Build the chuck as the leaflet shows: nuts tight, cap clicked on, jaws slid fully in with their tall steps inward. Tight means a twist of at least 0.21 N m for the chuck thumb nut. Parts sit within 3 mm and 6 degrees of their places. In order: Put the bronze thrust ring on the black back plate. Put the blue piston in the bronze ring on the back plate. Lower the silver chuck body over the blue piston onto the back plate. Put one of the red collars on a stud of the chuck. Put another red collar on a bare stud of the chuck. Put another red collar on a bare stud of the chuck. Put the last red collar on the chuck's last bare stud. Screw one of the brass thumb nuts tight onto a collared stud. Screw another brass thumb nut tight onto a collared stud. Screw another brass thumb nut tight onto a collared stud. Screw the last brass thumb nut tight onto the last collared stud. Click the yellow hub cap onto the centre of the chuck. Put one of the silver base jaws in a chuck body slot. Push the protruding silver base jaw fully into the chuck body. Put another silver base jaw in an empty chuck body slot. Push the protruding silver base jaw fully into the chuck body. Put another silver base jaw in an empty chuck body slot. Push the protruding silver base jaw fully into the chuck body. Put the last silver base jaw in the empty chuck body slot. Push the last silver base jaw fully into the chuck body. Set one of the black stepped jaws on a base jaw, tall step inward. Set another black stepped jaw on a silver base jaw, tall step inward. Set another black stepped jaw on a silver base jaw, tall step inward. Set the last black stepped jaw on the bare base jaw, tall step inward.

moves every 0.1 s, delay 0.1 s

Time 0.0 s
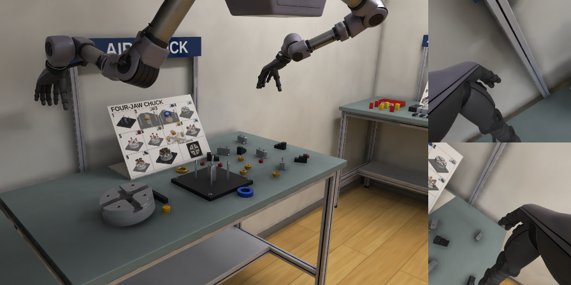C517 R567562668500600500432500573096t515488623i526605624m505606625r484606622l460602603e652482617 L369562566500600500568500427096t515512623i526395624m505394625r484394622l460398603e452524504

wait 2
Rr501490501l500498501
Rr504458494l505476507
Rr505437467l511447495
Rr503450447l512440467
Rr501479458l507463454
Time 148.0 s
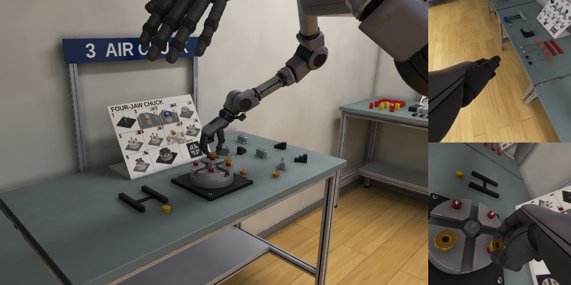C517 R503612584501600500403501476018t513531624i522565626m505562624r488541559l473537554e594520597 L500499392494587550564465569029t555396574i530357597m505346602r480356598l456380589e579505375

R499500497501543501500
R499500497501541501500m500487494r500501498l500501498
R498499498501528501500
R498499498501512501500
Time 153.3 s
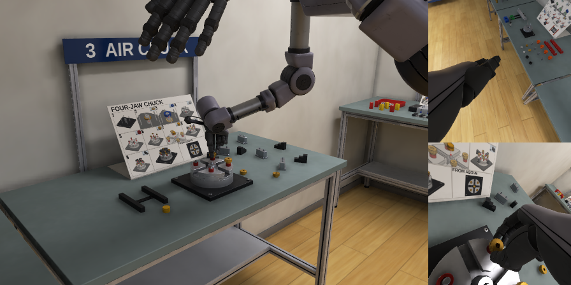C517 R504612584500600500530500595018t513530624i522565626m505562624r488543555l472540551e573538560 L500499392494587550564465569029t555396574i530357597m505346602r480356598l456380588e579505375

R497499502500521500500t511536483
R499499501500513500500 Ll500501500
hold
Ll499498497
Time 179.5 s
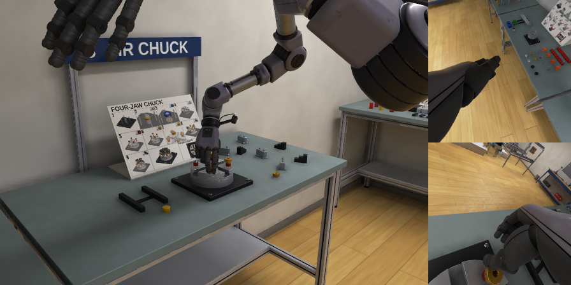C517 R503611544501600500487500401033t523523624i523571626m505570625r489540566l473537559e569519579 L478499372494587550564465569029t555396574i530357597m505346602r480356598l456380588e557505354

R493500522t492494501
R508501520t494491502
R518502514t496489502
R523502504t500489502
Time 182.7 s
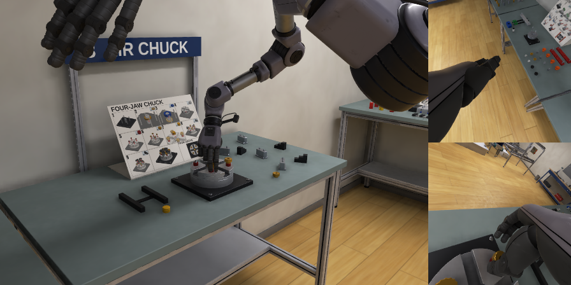C517 R506612549500600500488500401042t513514625i523571626m505570625r489540566l473537559e570516583 L478499372494587550564465569029t555396574i530357597m505346602r480356598l456380589e557505354

R485500488t502507499
R478500497t500506499
R475500507t496506499
R479500518t494501500
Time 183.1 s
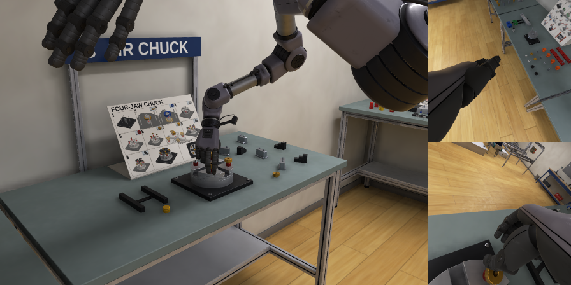C517 R503612544501600500487500401033t523523624i523571626m505570625r489540566l473537559e569520578 L478499372494587550564465569029t555396574i530357597m505346602r480356598l456380588e557505354

R490500525t492494501
R508501527t494491502
R521501523t496489502
R519501513t499494501
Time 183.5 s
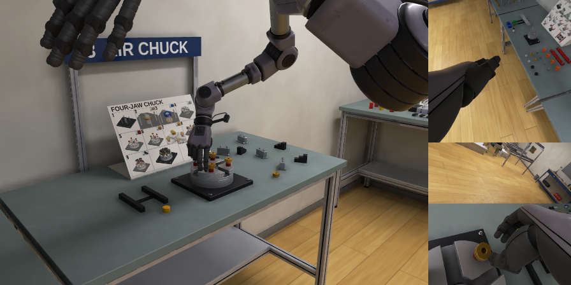C517 R498612551500600500488500401031t514525624i523571626m505570625r489540566l473537559e563517583 L477499372494587550564465569029t555396574i530357597m505346602r480356598l456380588e557505354

R508500503t501499500
Rt502502500
Rt502503500
hold
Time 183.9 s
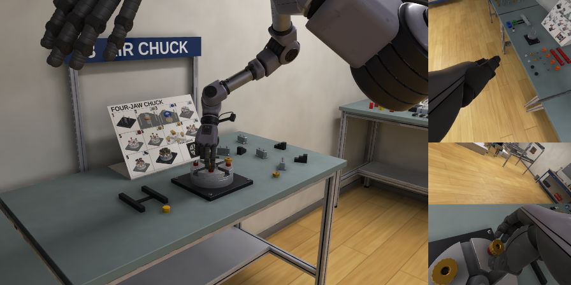C517 R503612554500600500488500401035t513521625i523571626m505570625r489540566l473537559e566514587 L477499372494587550564465569029t555396574i530357597m505346602r480356598l456380588e557505354

hold
R500501499500501500500t501503500i500497500m500499501
R500501499499502500500t500506500i499493500m500496501
R500501499499504500500t500506500m500495500
R500500500500507500500t500503500i499493500m500494500
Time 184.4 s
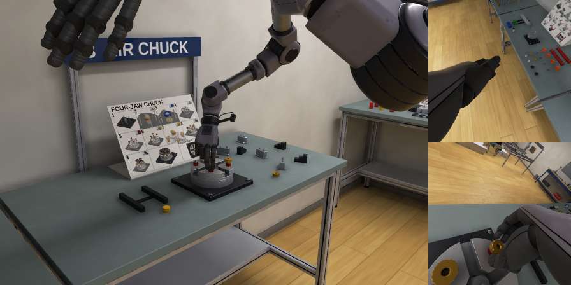C517 R503612554500600500486500401026t515526625i522566626m505568626r489540566l473537559e566514587 L477499372494587550564465569029t555396574i530357597m505346602r480356598l456380588e557505354

R500500500500512500500t500500499m500494500 Ll500501500
R500500500500518500500i500498499m500495500
R500500500500527501500t501504499i500496499m500499499 Ll499498497
R500500500500532501500t502517496i499489497m500493496r500500499l500500499 Ll499496495
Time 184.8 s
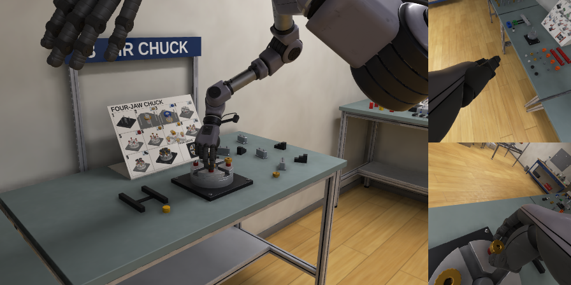C517 R503612554500600500470500404024t514525624i522564626m505564626r489540566l473537559e569513587 L477499372494587550564465569029t555396574i530357597m505346602r480356598l457382591e557505354

R501500500500523500500t503530490i499483495m500487494r500500497l500500497
R500500500500509500500t505537484i498479491m500482491
Ri498480492r500500497l500500497
Rr500500497l500500498
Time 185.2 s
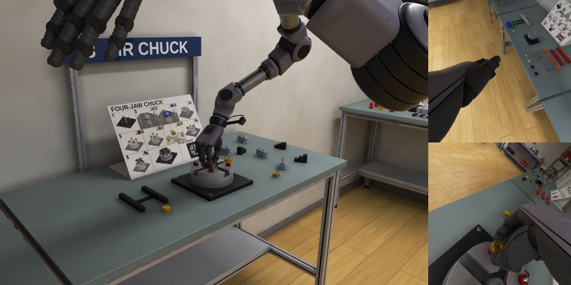C517 R503612554500600499443500418019t513528624i522562626m505563625r489540563l473538557e575512585 L477499372494587550564465569029t555396574i530357597m505346602r480356598l456381589e557505354

Rm500483492l500500498
Rr500500497l500500498
R500500500500505500500
R499500501500513500500r500501497l500501498
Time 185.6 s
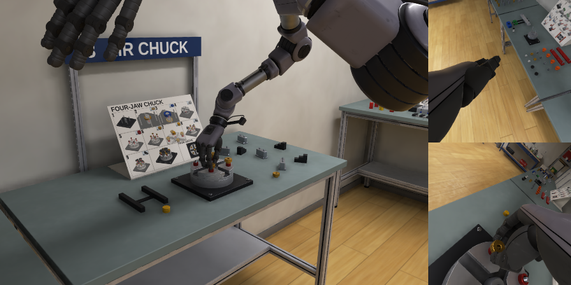C517 R503612554500600499443500418019t513529624i522562626m505563625r489540559l473538554e576512584 L477499372494587550564465569029t555396574i530357597m505346602r480356598l456380589e557505354

R499500501500514500500
hold
R499500501501502501500t507536485r500501499l500501499
hold
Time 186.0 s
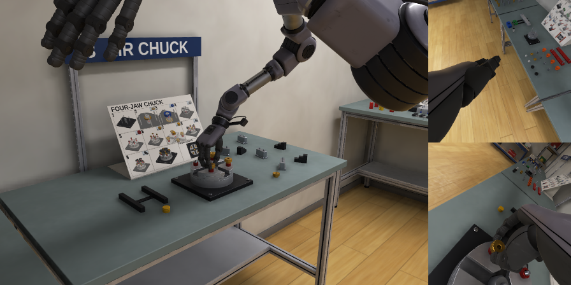C517 R503612554500600499432499427019t513529624i522562626m505563625r488541557l473538552e579512583 L478499372494587550564465569029t555396574i530357597m505346602r480356598l456380589e557505354

hold
R499500501500500500500t508536485r500501499l500501499
hold
hold
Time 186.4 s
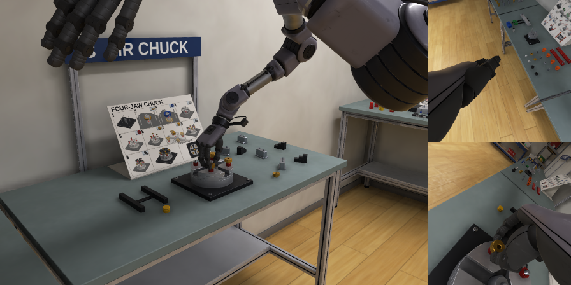C517 R503612554500600499431499427019t514529624i522562626m505563625r488542556l472539552e579512582 L478499372494587550564465569029t555396574i530357597m505346602r480356598l456380589e557505354

R499500501500508500500
R499500501500515500500
R500500501500513500500
hold
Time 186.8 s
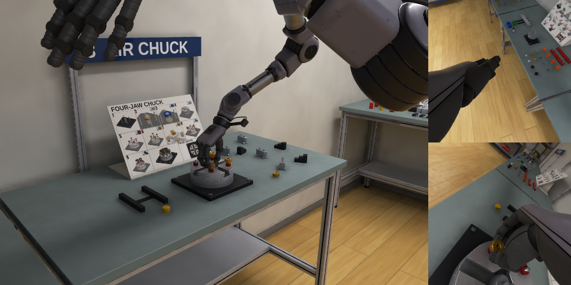C517 R502612554500600499423499436019t515529624i522562626m505562625r488543556l472540551e582513579 L478499372494587550564465569029t555396574i530357597m505346602r480356598l456380588e557505354

hold
hold
R500500501501508500500
R500500501501515500500
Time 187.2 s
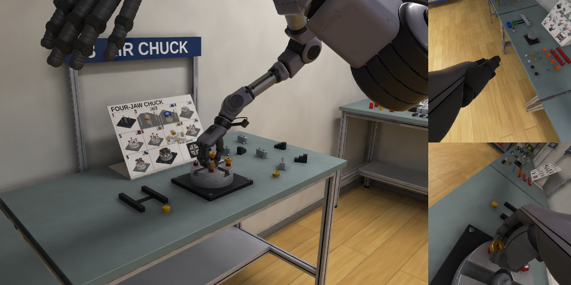C517 R502612554500600499421499438019t515529624i522562626m505562625r488543556l472540551e582513579 L477499372494587550564465569029t555396574i530357597m505346602r480356598l456380588e557505354

R500500500500513500500t505535484i498478491
hold
hold
hold
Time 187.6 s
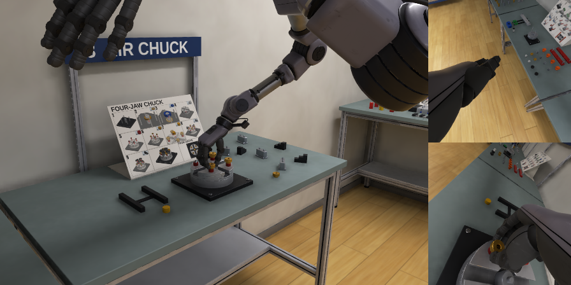C517 R502612554500600499413500450019t514529624i522562626m505562625r488543556l472540551e586514574 L477499372494587550564465569029t555396574i530357597m505346602r480356598l456380588e557505354

R500500501501508500500
R500500501501515500500
R500500501500512500500 Ll500501500
hold
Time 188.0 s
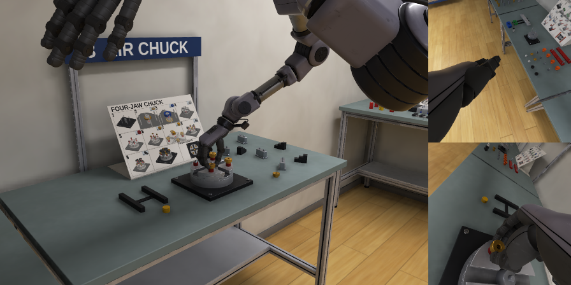C517 R502612554500600500408500462019t513529624i522562626m505563625r488543556l472540551e588515570 L477499372494587550564465569029t555396574i530357597m505346602r480356598l456380588e557505354

Ll499497497
hold
R500500502501502500500
R500500502501509500500
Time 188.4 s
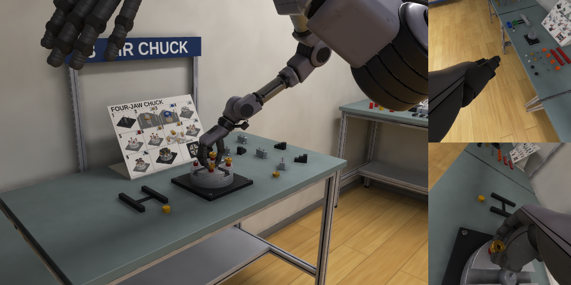C517 R502612554500600499407500463019t513529624i522562626m505563625r488543556l472540551e588515570 L478499372494587550564465569029t555396574i530357597m505346602r480356598l456380588e557505354

R500500502500515500500 Ll500501500
R500500502500512500500
hold
Rt510535485 Ll499497496
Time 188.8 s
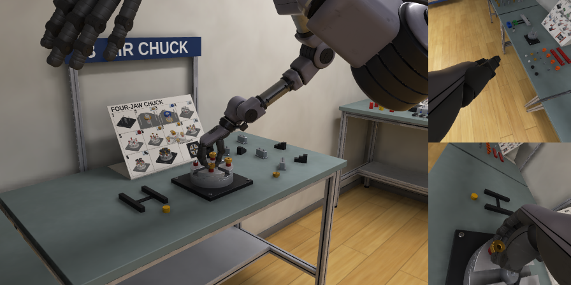C517 R502612554500600499403500476018t512529624i522562626m505563625r488543556l472540551e591516566 L478499371494587550564465569029t555396574i530357597m505346602r480356598l456381589e557505354

hold
R500500502501502500500
R500500503501509500500
R500500503500515500500
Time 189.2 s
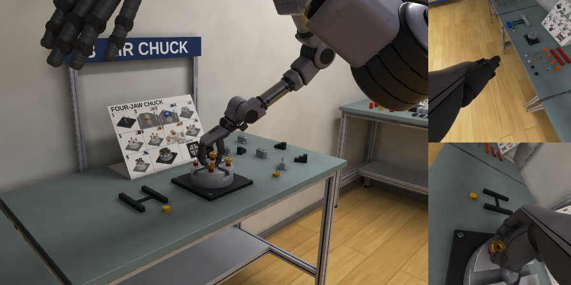C517 R502612554500600499403499478019t513529624i522562626m505563625r488543556l472540551e591516565 L477499372494587550564465569029t555396574i530357597m505346602r480356598l456381589e557505354

R500500503500512500500
hold
hold
hold
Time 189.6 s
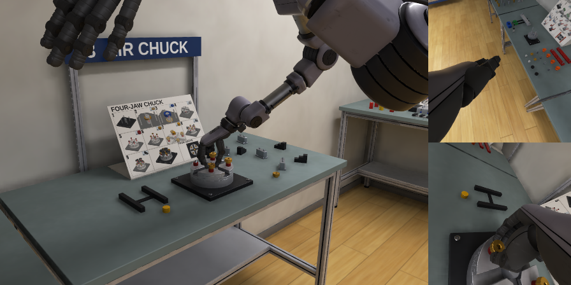C517 R502612554499600499400499491019t514529624i522562626m505562625r488543556l472540551e592517562 L477499371494587550564465569029t555396574i530357597m505346602r480356598l456380589e557505354

hold
R501500503501509499500
R501500503501516499500
R501500502501513500500
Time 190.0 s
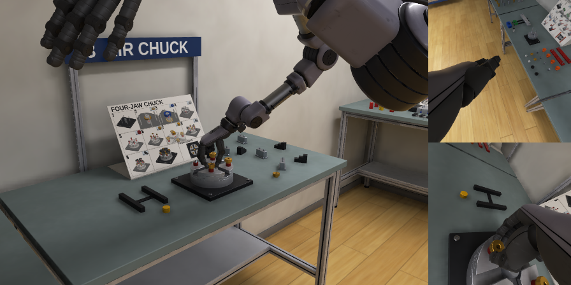C517 R502612554500600499400500498019t514529624i522562626m505562625r488543556l472540551e593518560 L477499371494587550564465569029t555396574i530357597m505346602r480356598l456380588e557505354

R501500503
hold
hold
hold
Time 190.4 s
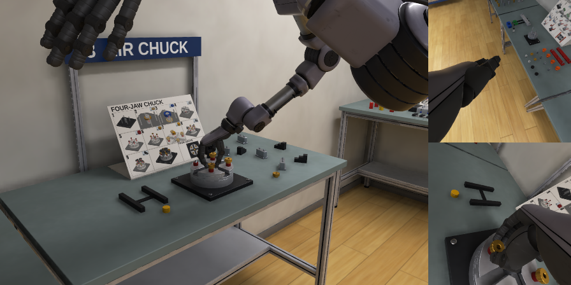C517 R502612554499600500400499506019t514529624i522562626m505562625r488543556l472540551e593518559 L477499371494587550564465569029t555396574i530357597m505346602r480356598l456380588e557505354

hold
R501500503500509499500
R501500503500516499500
R502500503500513500500
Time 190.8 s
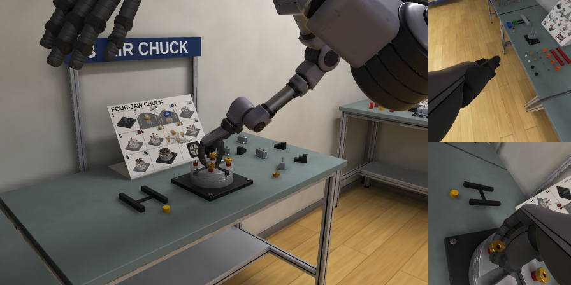C517 R502612554499600499400499510019t514528624i522562626m505562625r488543556l472540551e593518558 L477499372494587550564465569029t555396574i530357597m505346602r480356598l456380588e557505354

R502500503501506500500
Rt511536484
hold
hold
